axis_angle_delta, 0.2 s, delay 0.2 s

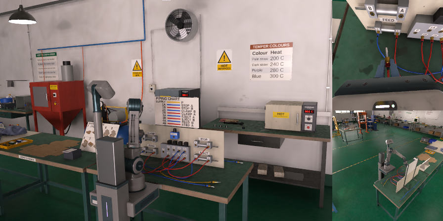R 478 243 1023, 49 11 -86, 21 -98 0, 13. Base. Camera -1316 -1062 1625, 85 50 -16, 50 -87 -3

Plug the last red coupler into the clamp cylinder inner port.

position: 8.1 -2.3 -1.3; rotation: 0.01 0.03 -1.00 10.9; gripper: 0.0
base: 0.0 0.0 0.0
